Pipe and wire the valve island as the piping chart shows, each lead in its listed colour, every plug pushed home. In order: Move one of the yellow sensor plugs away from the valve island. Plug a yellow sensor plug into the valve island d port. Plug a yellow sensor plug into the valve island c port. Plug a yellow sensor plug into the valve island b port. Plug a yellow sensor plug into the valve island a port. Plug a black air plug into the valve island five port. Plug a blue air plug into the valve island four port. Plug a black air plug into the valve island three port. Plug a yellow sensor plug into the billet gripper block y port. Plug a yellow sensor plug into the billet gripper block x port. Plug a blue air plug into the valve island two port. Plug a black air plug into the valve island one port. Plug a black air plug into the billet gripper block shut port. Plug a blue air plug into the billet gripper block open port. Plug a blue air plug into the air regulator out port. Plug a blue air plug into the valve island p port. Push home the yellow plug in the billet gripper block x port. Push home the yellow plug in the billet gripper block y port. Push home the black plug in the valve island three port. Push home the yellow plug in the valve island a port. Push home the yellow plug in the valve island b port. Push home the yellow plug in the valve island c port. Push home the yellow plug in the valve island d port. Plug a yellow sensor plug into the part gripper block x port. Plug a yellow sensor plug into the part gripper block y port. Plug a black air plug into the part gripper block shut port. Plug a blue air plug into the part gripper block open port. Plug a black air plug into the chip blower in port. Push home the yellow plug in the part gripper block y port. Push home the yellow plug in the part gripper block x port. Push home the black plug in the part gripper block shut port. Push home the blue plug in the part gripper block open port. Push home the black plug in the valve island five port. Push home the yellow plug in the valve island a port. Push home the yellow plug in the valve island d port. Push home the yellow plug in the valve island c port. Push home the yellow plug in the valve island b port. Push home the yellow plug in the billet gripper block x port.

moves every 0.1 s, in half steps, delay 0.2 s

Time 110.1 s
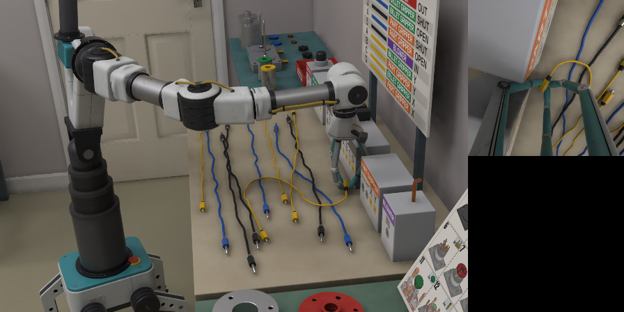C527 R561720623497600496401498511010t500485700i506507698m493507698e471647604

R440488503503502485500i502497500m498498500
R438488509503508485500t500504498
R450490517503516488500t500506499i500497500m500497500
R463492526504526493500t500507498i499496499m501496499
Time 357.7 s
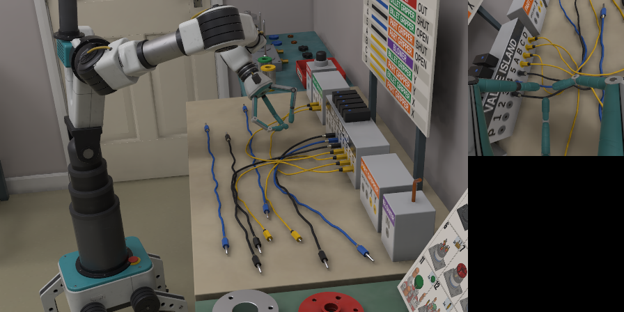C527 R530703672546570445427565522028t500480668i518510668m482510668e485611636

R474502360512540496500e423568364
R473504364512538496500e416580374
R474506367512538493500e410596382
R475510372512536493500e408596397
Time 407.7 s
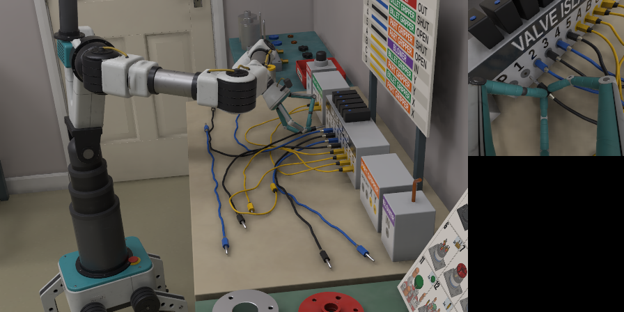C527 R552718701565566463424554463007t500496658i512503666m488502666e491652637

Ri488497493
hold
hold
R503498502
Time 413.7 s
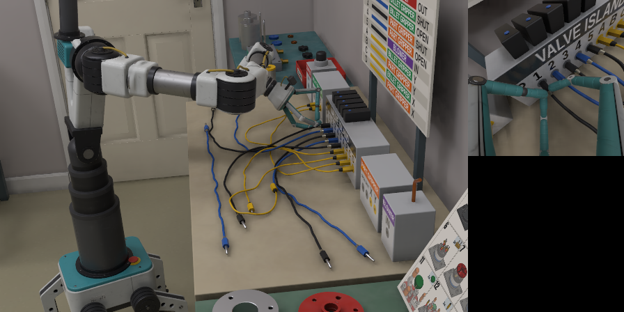C527 R559712705578556471437562453008t500496656i513504666m486503667e491652635

R457458503t500491506m499504500e501472496
Rt500495504
hold
hold
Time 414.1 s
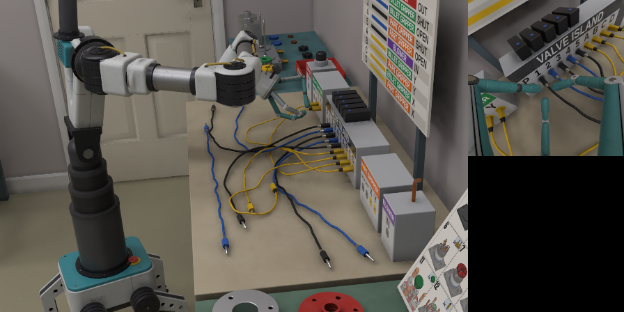C527 R549703706578556471438563453024t500483665i517509667m482509667e491646635

hold
R493498507500496500500t500498500i502501500m498501500
R486498514502492501500
R475502527505484503500m499501500
R467504535507478507500
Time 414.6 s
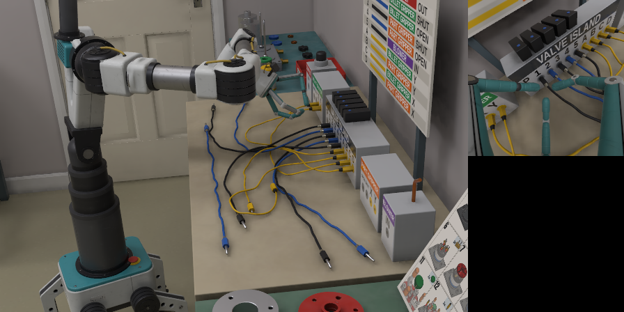C527 R548702706578556471437562453027t500480667i517509667m483510667e491645635

R457508546508470510500
R452508554509466511500
R446510560511464512500
R446510560513462513500
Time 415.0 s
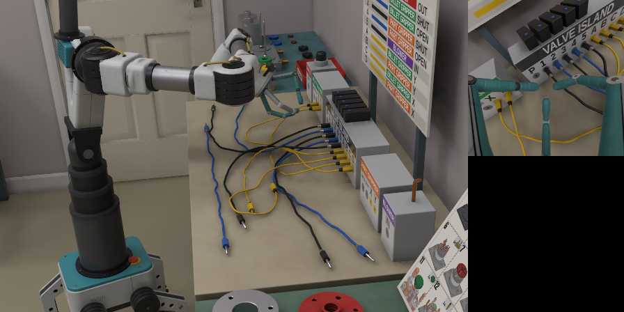C527 R543704712578559482441562448030t500479667i519510667m481511667e490646633

R444510561512462515500e487500472
R446508560510460514500e486498474
R443506560507462514500e491496477
R441506559507462514500
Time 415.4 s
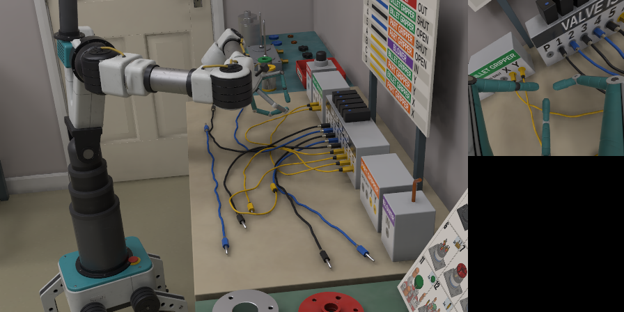C527 R534707724575566503449561440030t500479667i519510667m482511667e489647630

R438502560506462516500
R439502558505460518500
R438500557505460518500
R438500557505460518500
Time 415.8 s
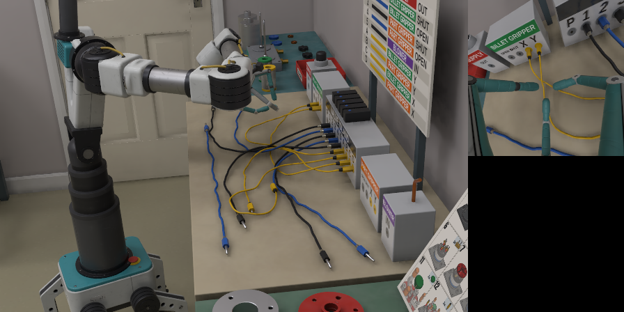C527 R523708736566572522458560432030t500479667i519510667m482511667e488646628

R434502559505462518500e499502502
R427506559503462517500e503502507
R417510560501462517500e508504513
R409516557501462517500e510510521
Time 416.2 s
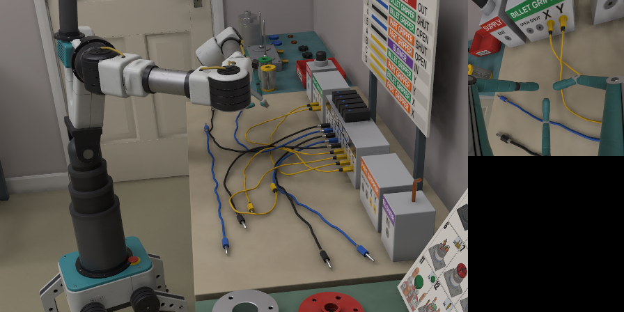C527 R511709747551577538469558424030t500479667i519510667m482511667e488647628

R403518555498462518500
R397520556498462518500
R395520557496460517500
R397522556496462517500
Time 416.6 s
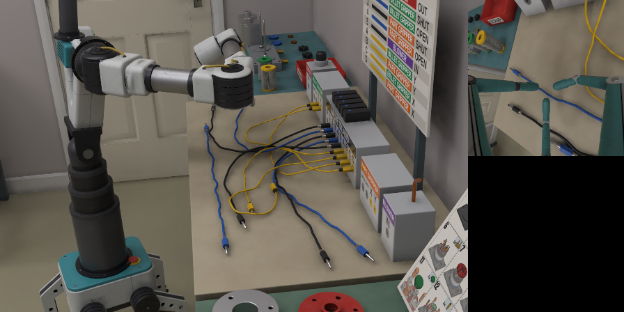C527 R495712758533581547481555419030t500479667i519510667m482511667e490648633

R406522550497466515500
R418518544498470513500e511516541
R438512531498478511500
R457508522500484507500
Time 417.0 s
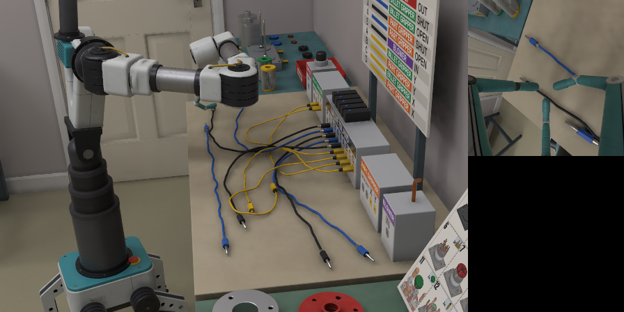C527 R475717768514585551495552415030t500479667i519510667m482511667e494651643

R476504510
hold
hold
hold
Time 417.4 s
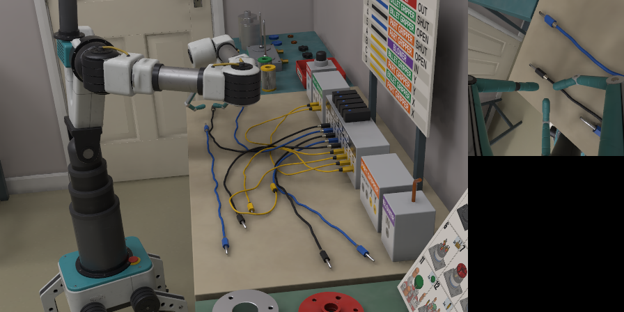C527 R466719772504586551502551414030t500479667i519510667m482511667e495652648

hold
hold
hold
R497500501
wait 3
R498502511
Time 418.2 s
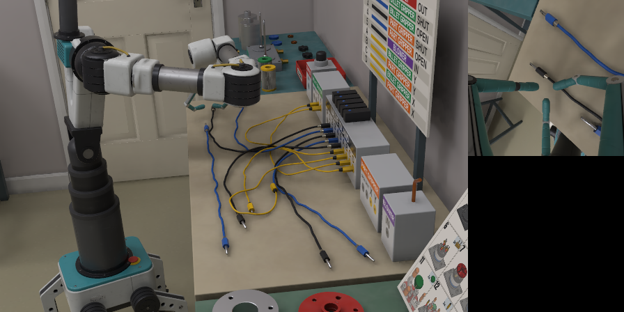C527 R466719772504586551502551414030t500479667i519510667m482511667e495653648

R502508523
R507516541
R512522554
R512526554
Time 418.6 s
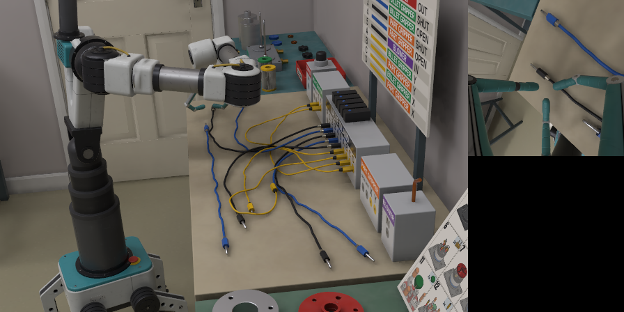C527 R466720774504586551502551414030t500479667i519510667m482511667e495653649

R509530547498502499500t500502500i498499500m502499500
R504530529t500503499i496498499m503498499
R500528514t500501500i498500500m501499500
R499522504t500503499i496498499m504498499
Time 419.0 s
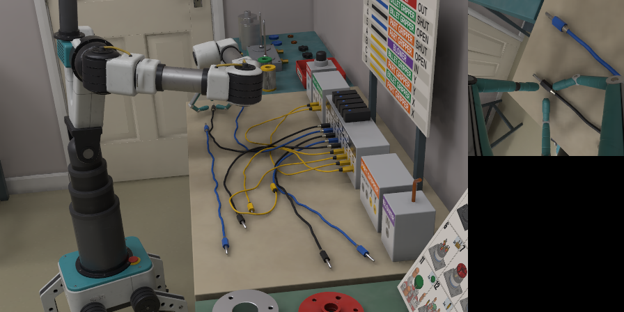C527 R468725783504586551501551414028t500480667i518510667m482510667e496656658

R499516502t500500501i501501501m500500501
hold
R497506501m498502502
Rm497503502
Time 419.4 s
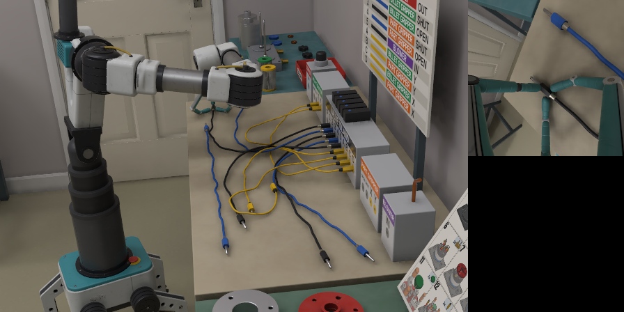C527 R469728784504586551501551414021t500482667i515508666m485508666e496658660

Rt500505500i498499502m502500502
Rt500505498i495498499m505498499
Rt500512493i487493494m513494494
Rt500507495i492496495m508496495
Rt500503500i496499499m504499499
Rt500498504i495499499m505500499
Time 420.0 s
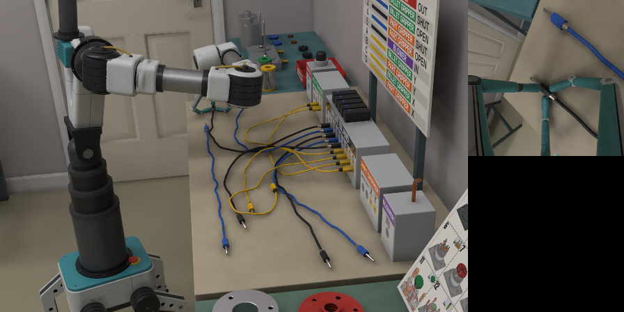C527 R469728784504586551501551414015t500486665i512506666m488505665e496659660

Rt500497504i495500499
hold
R497504501t500497503m505501498
R497500501i495501498
R497496501
R497490501
R497484501t500500501
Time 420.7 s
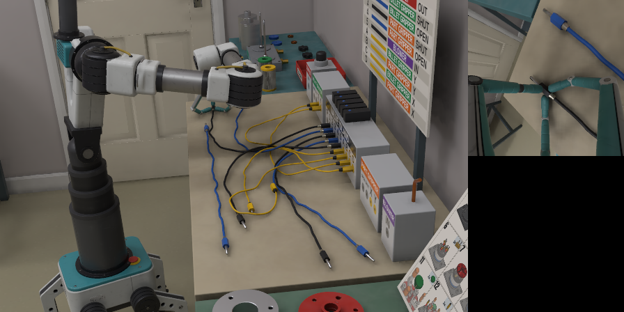C527 R469728784504586551501551414014t500486666i512505666m488505666e496659659

R497476501t500503498i496499498m504499498
R497472501t500504497i495498497m505498497
R497466501i494497497m506497497e502478494
R496464502i493497496m507497496
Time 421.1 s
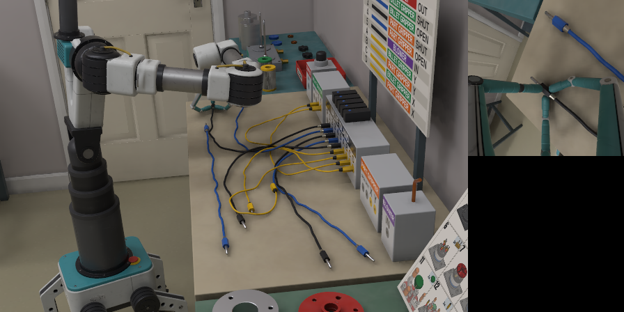C527 R469726784504586551501551414014t500487666i512506666m488506666e496658660

R496468502t500501500i492497496m508497496
R496480502t500502500i491497495m509498495
R497488501i490497495m510498495
Rt500502499i489497494m511497494
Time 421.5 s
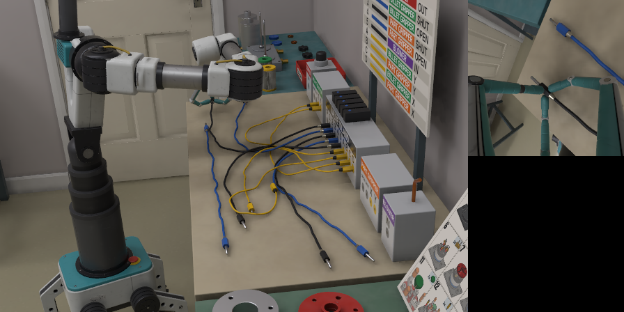C527 R469720784505586551501551414012t500489664i512505666m488505666e497654660

Rt500502499i488497494m512497494
Rt500503499i487497493m513497493
Ri487496492m514496492
Ri486496492m515496492
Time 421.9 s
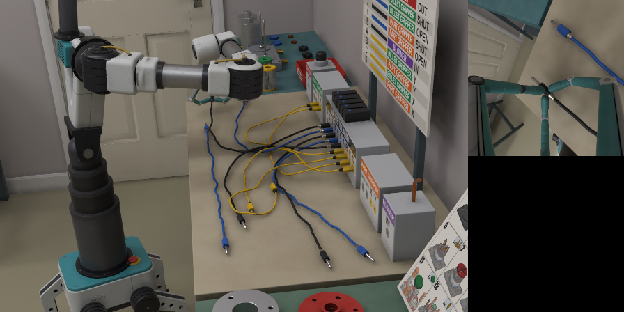C527 R469720784504586551501551414011t500490664i512505666m488505666e497653660

Rt500502499i485496491m516496491
Rt500503499i484496490m517496490
R503498499500502500500i483495490
R508494498503506499500i482495489m518495489
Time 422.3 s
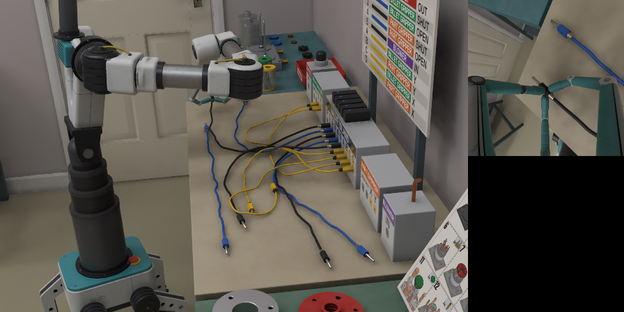C527 R469720784504586551501551414010t500491663i512505666m488505666e497653660

R521490494503514499500
R533484491504522498500t500502500i482496489m518496489
R546478485504532498500t500501501m518497490
R553474482507538497500i483497490
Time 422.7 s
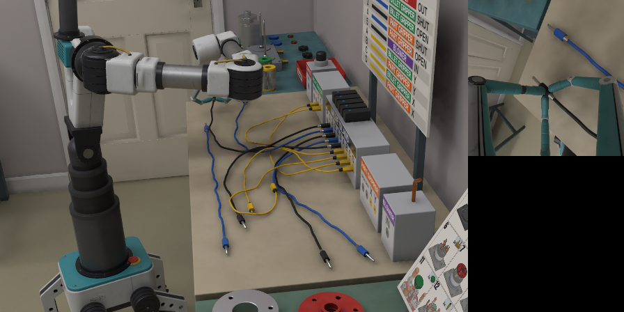C527 R471719783507585552497552415010t500492663i512505666m488505666e497653658

R559472480507540497500t500500501m517497490
R562470479507542497500
R562472479507542497500t500499502i484498491
R562474479507544497500t500498502m516498490e498486477
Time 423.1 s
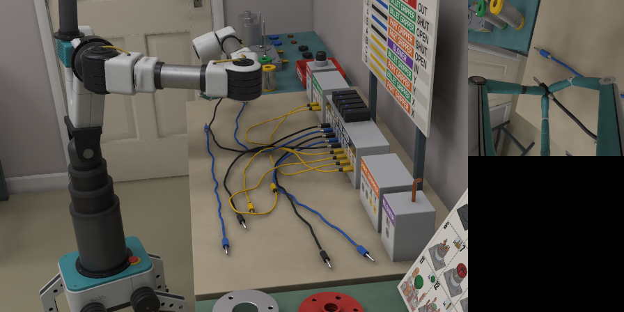C527 R482714780519583552479555419010t500492664i512505666m488505666e496651654

R562480479507544497500t500498502e498488484
R561484478504544498500m516498491
R559492477501544498500
R560496475501544498500
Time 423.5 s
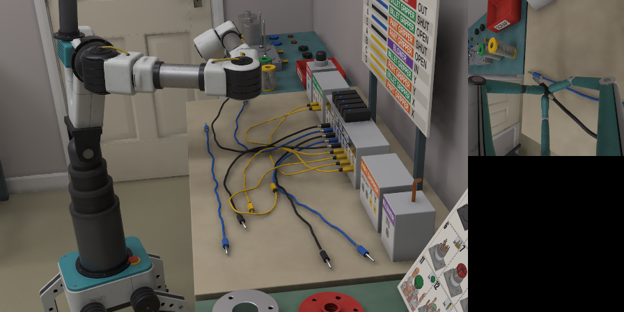C527 R495710776533581549460559430011t500490665i512505666m488505666e496649651

R560500475499544497500
R558502474498542499500
R557500476498542499500t500499501
R557500476500544500500i484498490m517499490
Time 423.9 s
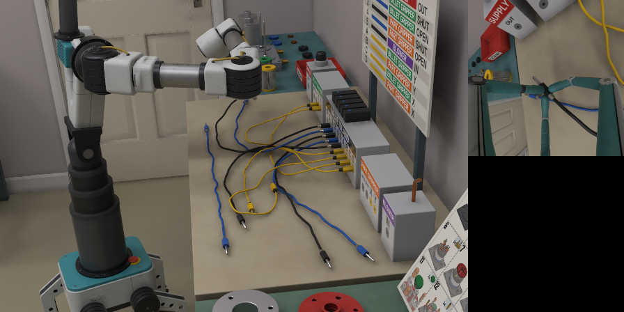C527 R508710770545580539443560443011t500490665i512505666m488505666e496649651

R557500476498542499500e504494519
R554500476495540497500i483498490
R549502480487536494500t500501500m517498490
R546504482481534492500i482498490
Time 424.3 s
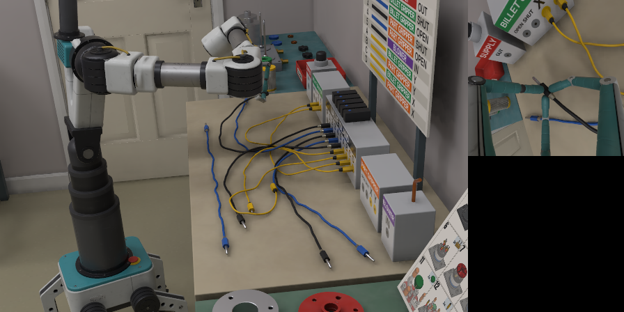C527 R519711765553581526431559459012t500489666i512506666m488506666e496649654

R541506489475530491500
R537506491469526489500
R534504492466524487500
R534504492465522488500
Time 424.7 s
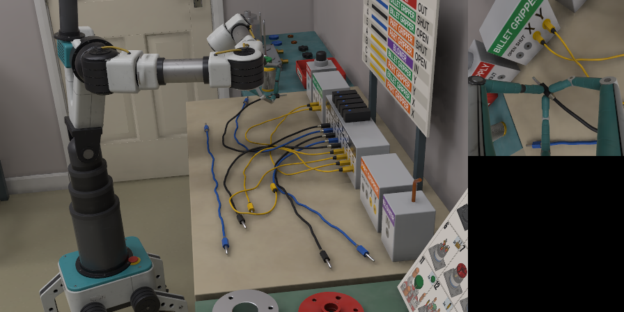C527 R528712760560580505426558466012t500489666i512506666m488506666e497647663

R534506492465522488500
R534506492466522489500e493484579
R536508493469518489500t500500501e489476577
R539510495475516491500e489478563
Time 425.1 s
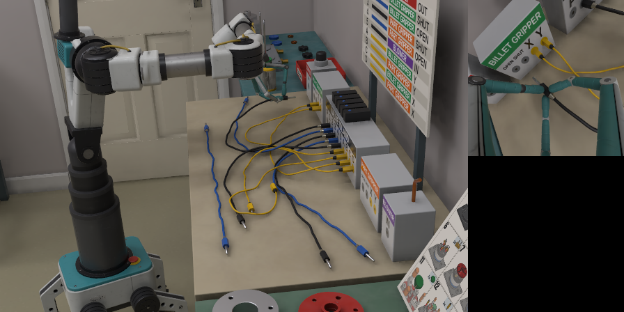C527 R535713756564574481425556465012t500489666i512506666m488506666e498645677

R540514498483510493500
R540518501491506496500i483498490
R535514502494502498500m517498491
R525510502i484498491
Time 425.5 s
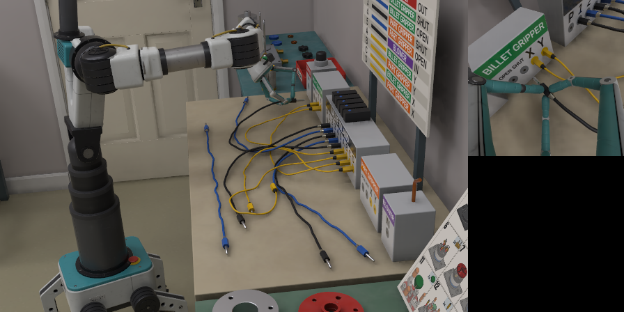C527 R542715754565567465425554463012t500489667i512506666m488506666e496642689

R513506502m516498491
R504502501501500498500
hold
R497498501
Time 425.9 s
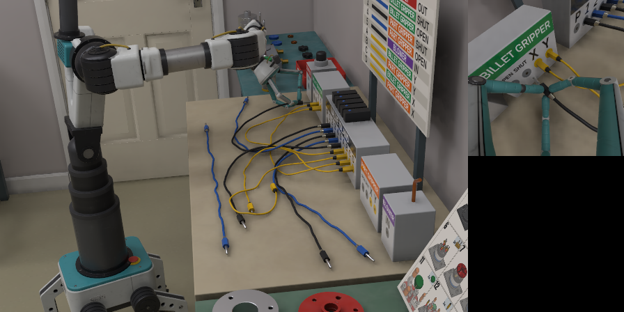C527 R547717754565566463425554463012t500489667i512506666m488506666e495643692

hold
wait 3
R501494503i484499492
R506492506
R512490508m515498492
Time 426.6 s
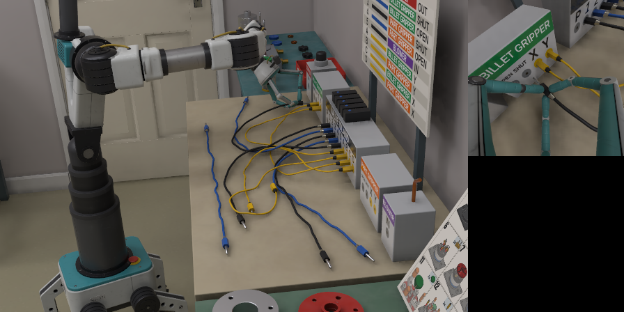C527 R547717754566566463425555463012t500489667i512506666m488506666e495643691

R516490508
R517492507
R517494504
R515496503501498498500
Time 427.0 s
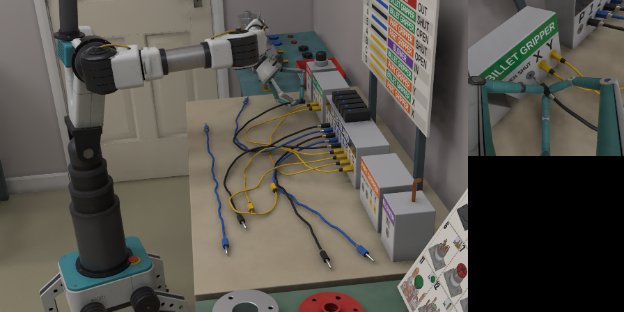C527 R550716755566566463425554463012t500489667i512506666m488506666e495643692

R513496502499496497500
R513494502499494494500i485498492
R512494501498492492500t500500499
R509494501498492492500
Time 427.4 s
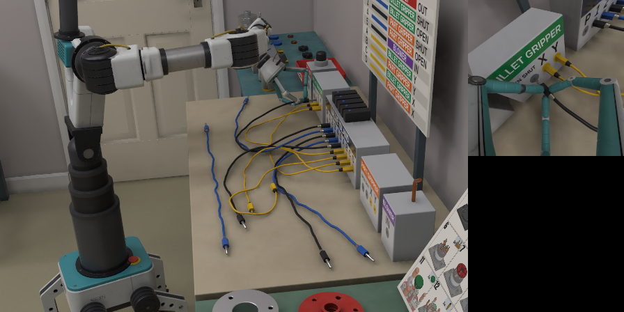C527 R553716756567565464426555462012t500489667i512506666m488506666e495643692

R507494500500494493500t500506494i489494494m511494494
Rt500507494i488493493m513493493
Rt500507495i486492492m514492492
Rt500502498
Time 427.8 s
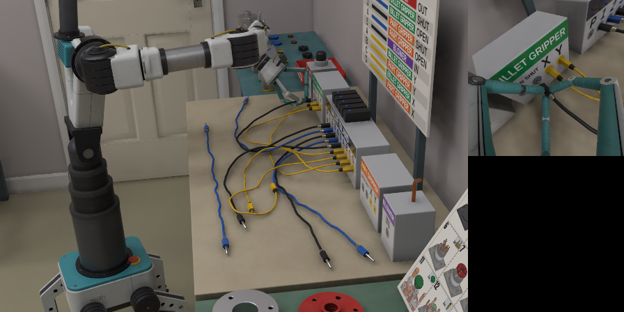C527 R554715756571562467430558459010t500493663i512506666m488506666e495642691

Rt500501500
R503496502m514494492
hold
Ri486494492
Rt500500501
R504496501499500497500
R504496501499498494500t500502499i484492490m517493490
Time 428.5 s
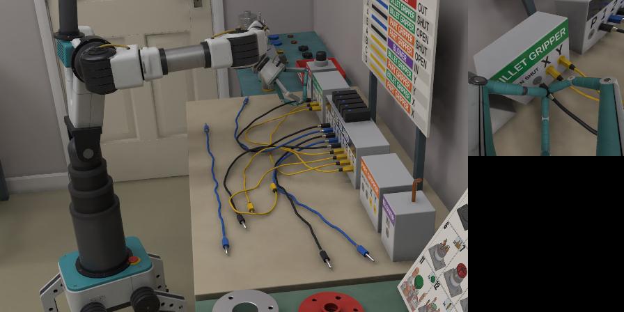C527 R554715756571562467430558459008t500495660i512506666m488505665e495642691

R504496501499494490500t500506496i479490486m522490486
R504494501502494487500t500507496i478489486
R509494501502494489500m522489485
R512492503501496491500t500505498i478489485m523489485
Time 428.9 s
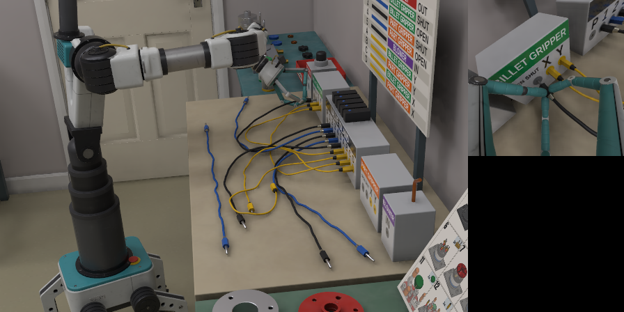C527 R555715756574559468433561457008t500496660i512506665m488505665e496642691

R517492504
R519492503t500504499i477490485
R522492503t500503500
R525494502i477489484m524489484
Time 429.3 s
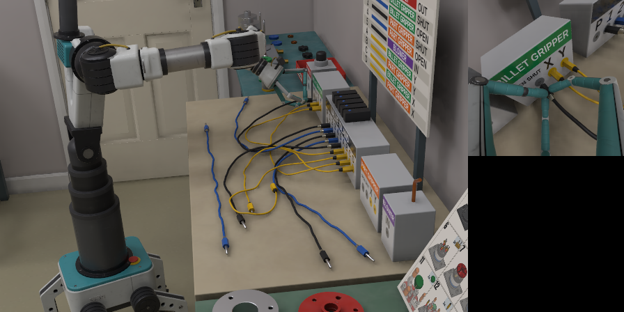C527 R556715756577556471437564456007t500497659i512506665m488506665e496642690

R527492503t500501501
R527492503t500500502m524488483
R525492502t500503498i479488486m522488485
R522492503
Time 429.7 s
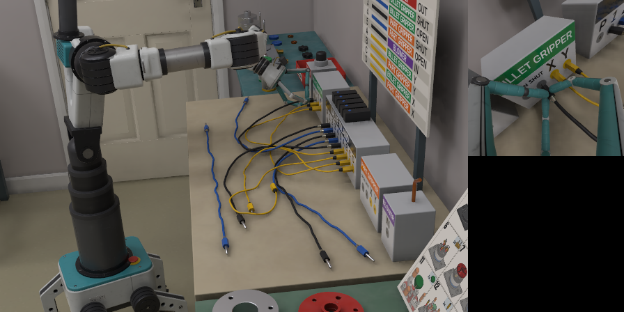C527 R558715757578556471437564455006t500499658i512507666m487506666e496642690

Rt500504498
hold
hold
hold
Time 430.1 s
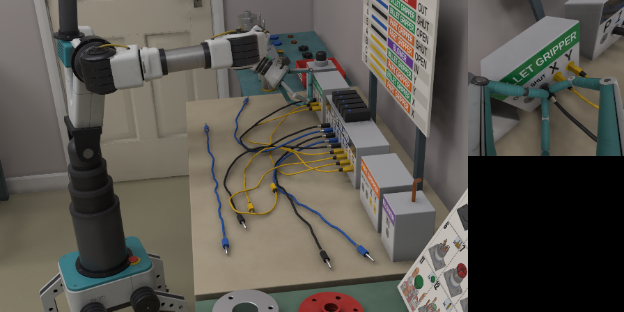C527 R561715757578556471437564455006t500499658i512506666m487506666e496643690

R508492503
R511492502
R512494503
R512494503
R513494502t500503499
Rm523489485
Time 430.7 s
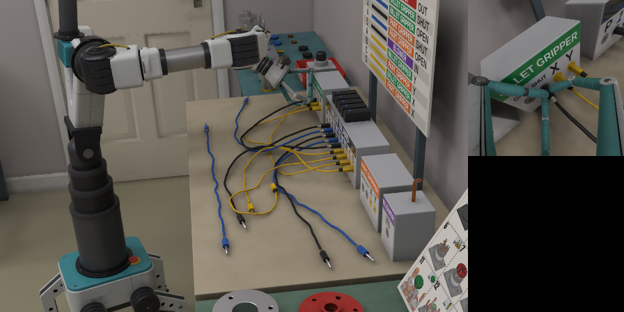C527 R561715757578556471437564456006t500499657i512506665m487506666e496643690

R513494502
hold
Rt500502501i478488485
R511494502
Rt500501502
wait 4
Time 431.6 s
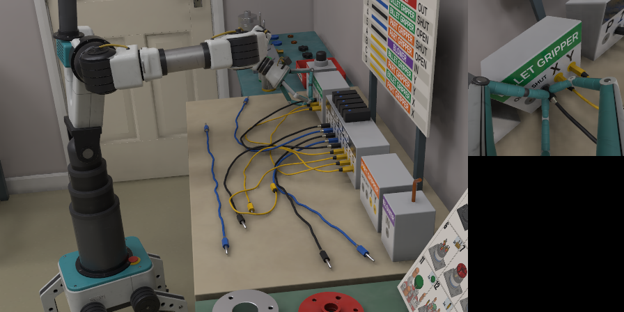C527 R561715757578556471437564456005t500500656i512507666m488506666e496643690

R508496503
R503496502
R499498502
R494498501
R493498500
R493498500
Ri478490483m523491483
hold
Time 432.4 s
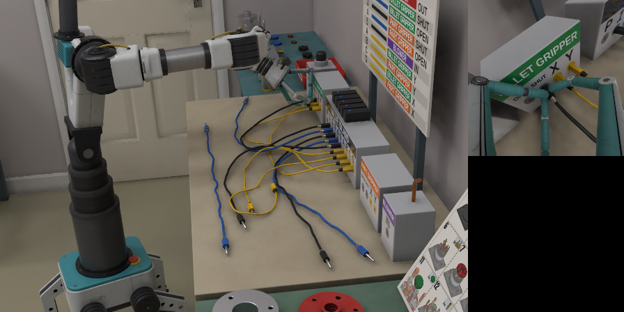C527 R561715757578556471437564456005t500498657i512505667m488504667e496643690

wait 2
Rt500501502i478492484m523493484
Rt500500503i480493485m521494485
Ri485495490m516495490
R493496503t500500501i495498497m506498497
R491494503t500499500i501500500m499500500
R477486506i501501500m499501500
R458474508t500500499i500501500m500501500
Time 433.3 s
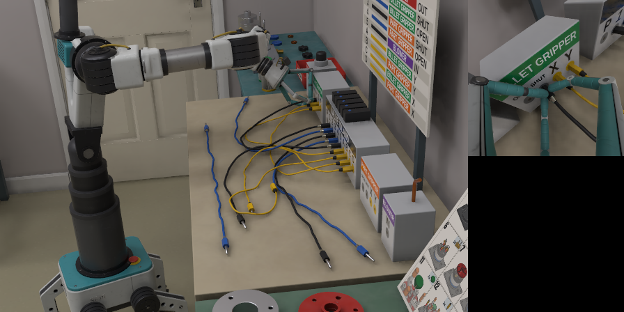C527 R561715757578556471437564456006t500498658i512504667m488504667e496643690

R440454510t500499500m500501500
R430440508t500493503i502502500m497503500e496454507
R435440507t500487506i505504500m495504500e492442512
R447448503t500487507m496504500e492448512
